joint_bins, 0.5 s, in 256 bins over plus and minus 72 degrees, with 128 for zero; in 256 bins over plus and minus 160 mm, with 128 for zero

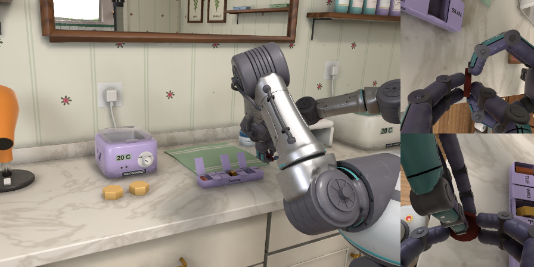R joints 117 22 49 73 -5 -54 -3, 410 -21 898, -5 74 -67, 97 19 13, 20, tips 0 -19 84, 8 12 86, -8 13 86. L joints 142 5 29 103 42 -11 77, 402 -15 906, 42 -58 -70, 4 -75 66, 3, tips 0 8 96, 8 -7 97, -8 -7 97. Torso joints 197. Camera -358 587 1224, 86 -44 -27, -45 -89 3

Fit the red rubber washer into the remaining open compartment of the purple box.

128 128 128 129 128 128 128 61 128 123 130 128 131 130 128 132 129 128 128 128 128 128 128 128 0 128 116 122 128 132 124 128 137 124 128
